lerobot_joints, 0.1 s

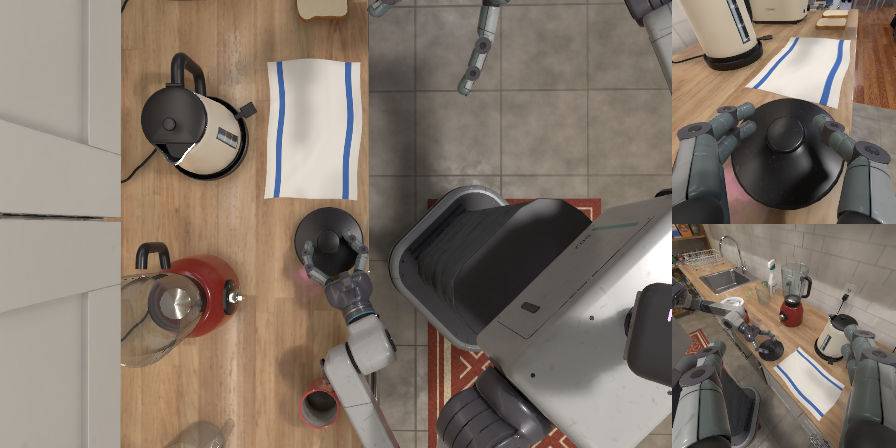R joints 69 35 -23 114 113 -82 72, 490 -37 461, -3 91 -42, 100 6 5, 126, tips 0 -75 146, 12 74 147, -12 74 147. L joints -44 38 20 142 -139 30 -102, 403 251 59, 84 -31 -45, -40 -90 -14, 64, tips 0 42 146, 12 -40 147, -12 -39 147. Torso joints 305. Camera 387 187 1125, 3 2 -100, -71 -71 -4
{"right_j1.pos": 69.4, "right_j2.pos": 34.9, "right_j3.pos": -22.9, "right_j4.pos": 114.2, "right_j5.pos": 112.6, "right_j6.pos": -82.3, "right_j7.pos": 71.8, "right_grip.pos": 100, "right_thumb_x.pos": 0.0, "right_thumb_y.pos": -74.9, "right_thumb_z.pos": 145.6, "right_index_x.pos": 11.5, "right_index_y.pos": 73.6, "right_index_z.pos": 146.7, "right_middle_x.pos": -11.5, "right_middle_y.pos": 73.6, "right_middle_z.pos": 146.7, "left_j1.pos": -44.4, "left_j2.pos": 37.5, "left_j3.pos": 19.6, "left_j4.pos": 142.1, "left_j5.pos": -138.7, "left_j6.pos": 30.5, "left_j7.pos": -102.0, "left_grip.pos": 51, "left_thumb_x.pos": 0.0, "left_thumb_y.pos": 41.6, "left_thumb_z.pos": 145.6, "left_index_x.pos": 11.5, "left_index_y.pos": -39.7, "left_index_z.pos": 146.9, "left_middle_x.pos": -11.5, "left_middle_y.pos": -39.5, "left_middle_z.pos": 146.9, "t1.pos": 305.0}

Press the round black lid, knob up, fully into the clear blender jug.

{"right_j1.pos": 69.4, "right_j2.pos": 34.9, "right_j3.pos": -22.9, "right_j4.pos": 114.2, "right_j5.pos": 112.6, "right_j6.pos": -82.3, "right_j7.pos": 71.8, "right_grip.pos": 100, "right_thumb_x.pos": 0.0, "right_thumb_y.pos": -74.9, "right_thumb_z.pos": 145.6, "right_index_x.pos": 11.5, "right_index_y.pos": 73.6, "right_index_z.pos": 146.8, "right_middle_x.pos": -11.5, "right_middle_y.pos": 73.6, "right_middle_z.pos": 146.8, "left_j1.pos": -44.6, "left_j2.pos": 37.4, "left_j3.pos": 18.9, "left_j4.pos": 141.5, "left_j5.pos": -139.1, "left_j6.pos": 29.6, "left_j7.pos": -102.3, "left_grip.pos": 51, "left_thumb_x.pos": 0.0, "left_thumb_y.pos": 41.6, "left_thumb_z.pos": 145.8, "left_index_x.pos": 11.5, "left_index_y.pos": -40.1, "left_index_z.pos": 146.9, "left_middle_x.pos": -11.5, "left_middle_y.pos": -39.9, "left_middle_z.pos": 146.9, "t1.pos": 305.0}
